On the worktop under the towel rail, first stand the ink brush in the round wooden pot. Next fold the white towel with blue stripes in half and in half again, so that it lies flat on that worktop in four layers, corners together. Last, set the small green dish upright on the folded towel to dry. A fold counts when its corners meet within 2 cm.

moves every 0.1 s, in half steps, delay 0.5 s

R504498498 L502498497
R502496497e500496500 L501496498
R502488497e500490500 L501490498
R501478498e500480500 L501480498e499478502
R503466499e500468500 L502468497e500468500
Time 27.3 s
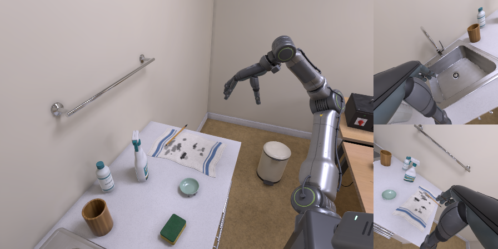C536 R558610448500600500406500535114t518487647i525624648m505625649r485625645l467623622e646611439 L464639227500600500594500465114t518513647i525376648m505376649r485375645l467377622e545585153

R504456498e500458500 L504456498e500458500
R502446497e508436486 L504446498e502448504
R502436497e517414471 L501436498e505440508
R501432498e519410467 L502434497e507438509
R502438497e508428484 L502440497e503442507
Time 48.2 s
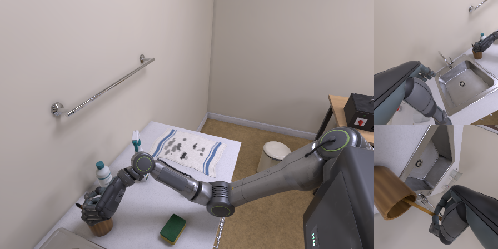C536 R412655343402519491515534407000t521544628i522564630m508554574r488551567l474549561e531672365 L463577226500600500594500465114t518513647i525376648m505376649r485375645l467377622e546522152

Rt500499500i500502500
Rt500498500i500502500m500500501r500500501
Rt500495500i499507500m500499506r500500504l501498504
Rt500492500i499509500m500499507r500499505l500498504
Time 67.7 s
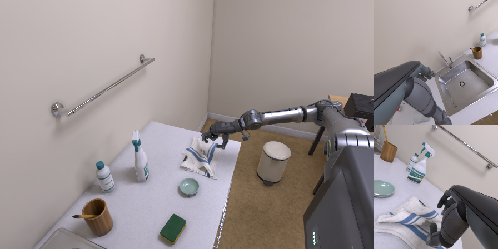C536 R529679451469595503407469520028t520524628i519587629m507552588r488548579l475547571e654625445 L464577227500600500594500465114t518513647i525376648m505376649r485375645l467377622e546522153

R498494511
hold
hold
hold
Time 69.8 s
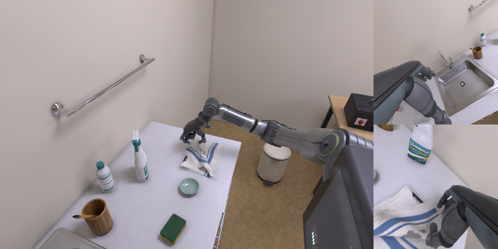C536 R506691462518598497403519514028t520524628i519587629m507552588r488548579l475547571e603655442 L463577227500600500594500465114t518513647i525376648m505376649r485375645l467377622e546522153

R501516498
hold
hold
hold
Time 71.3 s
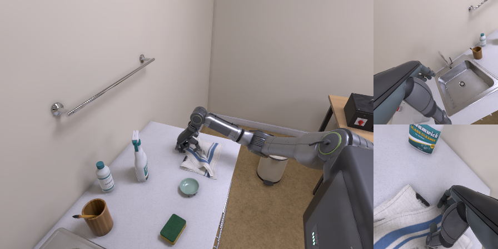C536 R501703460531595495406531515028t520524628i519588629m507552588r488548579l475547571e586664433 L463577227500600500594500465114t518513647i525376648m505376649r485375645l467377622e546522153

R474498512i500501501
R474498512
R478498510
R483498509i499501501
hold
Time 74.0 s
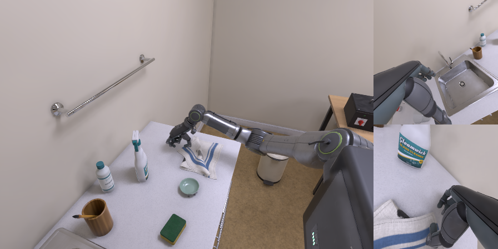C536 R487698464510599499401510512028t520524628i519588629m507552588r488548579l475547571e584661434 L463577227500600500594500465114t518513647i525376648m505376649r485375645l467377622e546522152

R500520500501498503500
R500512500
R501506498
Ri500500501
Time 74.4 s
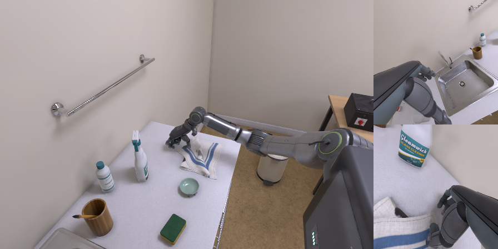C536 R486702465506600499400506508028t520524628i519588629m507552588r488548579l475547571e584662434 L463577227500600500594500465114t518513647i525376648m505376649r485375645l467377622e546522152

hold
R503502499500500500500
hold
Rt500502500i500499501
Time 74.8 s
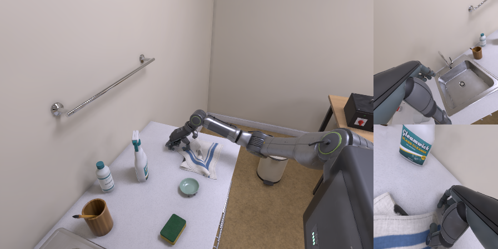C536 R485706466504600500400504506028t520524628i519588629m507552588r488548579l475547571e585664432 L464577227500600500594500465114t518513647i525376648m505376649r485375645l467377622e546522152

Rt500505500i500496501
Rt500505500
Rt500504500i500496501
Rt500503500i500496501
Ri500496501
Rt501502500i501495501
Rt501502499i501495500
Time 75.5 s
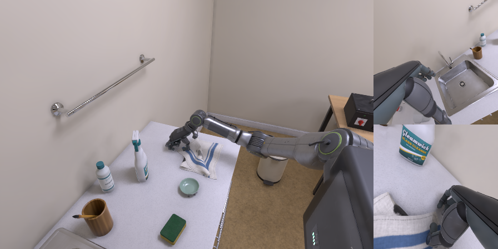C536 R485706466503600500400503507025t520526628i520586629m507552588r488548579l475547571e585664432 L463577227500600500594500465114t518513647i525376648m505376649r485375645l467377622e546522152

Rt501503499i501495500
Rt500503500i500495501
Rt500503500
Rt500503501i500496501
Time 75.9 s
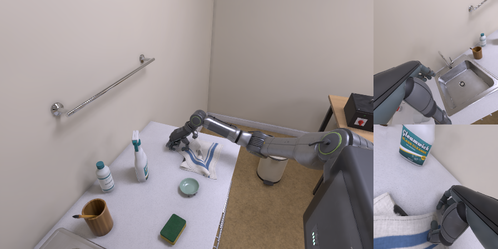C536 R485706466503600500400503506018t520531628i520581629m507552588r488548579l475547571e585664432 L463577226500600500594500465114t518513647i525376648m505376649r485375645l467377622e546522152

Rt500503500i500495500
Rt500503500
Rt500503499i501495500
Rt500503500i501496500
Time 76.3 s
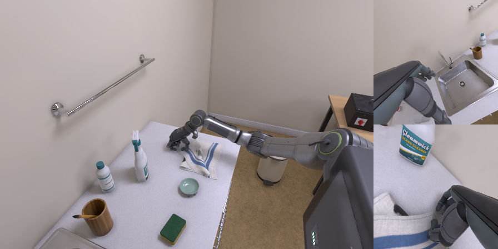C536 R485706466503600500400503506012t521534628i521575629m507552588r488548579l475547571e585664432 L463577227500600500594500465114t518513647i525376648m505376649r485375645l467377622e546522152

Rt500503500i501496500
Rt500504500i500496500
Rt500504500i500496501
Rt500504500i500496500
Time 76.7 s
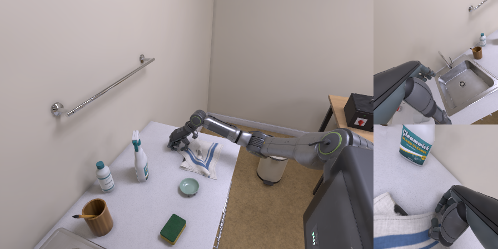C536 R485706466503600500400503506007t521537628i521571629m507552588r488548579l475547571e585664432 L463577227500600500594500465114t518513647i525376648m505376649r485375645l467377622e546522152

Rt500504500i500496500
Rt500504500i501495500
Rt500504500
Rt500504500i501496499
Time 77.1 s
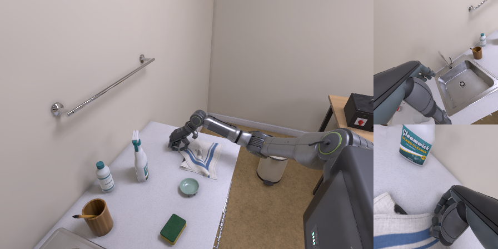C536 R485706466503600500400503506001t521541628i522566629m507552588r488548579l475547571e585664432 L463577227500600500594500465114t518513647i525376648m505376649r485375645l467377622e546522152

Rt500505500
Rt500502499i500498499
Rt501505497i501494497m500500498r500500498l500500498
Rt501508495i501491494m500500496r500500496l500500497
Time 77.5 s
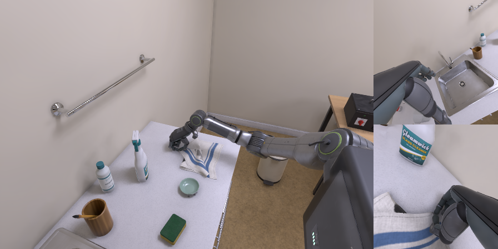C536 R485706466503600500400503506000t521545628i523562629m507552588r488548579l475547571e585664432 L463577227500600500594500465114t518513647i525376648m505376649r485375645l467377622e546522152

Rt501509495i501490494l501500497
Rm500500496r500500496l501501497
Rm500500496r500500497l501501497
Ri497493495m500500496r500500497
Rt501509496m500500496r500501497l500500497
Rm500500496r500501497
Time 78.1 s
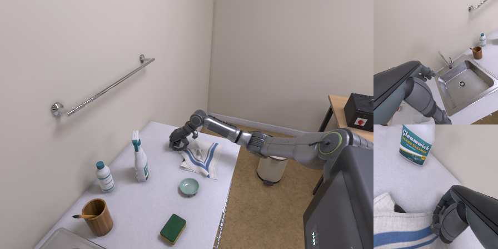C536 R485706466503600500400503506000t521546628i523561630m507552585r488548576l475547568e585664432 L463577227500600500594500465114t518513647i525376648m505376649r485375645l467377622e546522153

Rr500501497l500501497
R504494498m500500497r499501497
R504486498501500503500m500501497l500501498
R505474499500500504500r499501498l500501498
